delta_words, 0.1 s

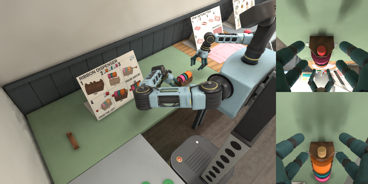R 439 829 1069, -20 97 -15, 62 0 -79, 54, tips 19 -36 131, 19 35 131, -19 33 132, -19 -33 132. L 230 836 907, 52 75 41, -62 0 78, 55, tips 19 35 131, 19 -35 131, -19 -33 132, -19 33 132. Base. Camera 922, -1 72 69, 100 1 0

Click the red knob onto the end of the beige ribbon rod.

R right 21 up 22 away 16 tipaway 0 close 5t500502500i500498500m500500499r500499499 L left 21 up 23 near 16 tipaway 0 close 6t500498500i500503500m500500499r500500499 B500500500
